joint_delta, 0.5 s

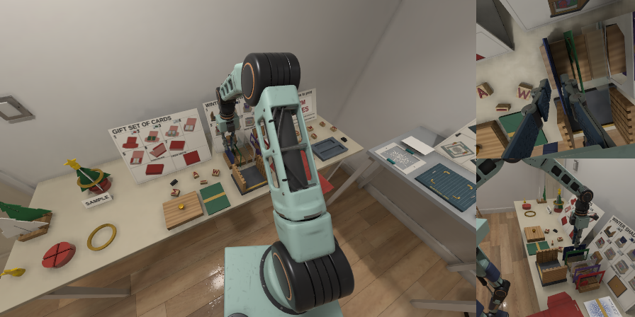R joints -11 47 6 79 -6 54 -2, 598 152 141, 0 0 -100, 36 -93 0, 20. Torso joints 405. Base. Camera -2 131 737, 65 -3 -76, -5 -100 0

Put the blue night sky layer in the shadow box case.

R498519498505498476502500 B500500500
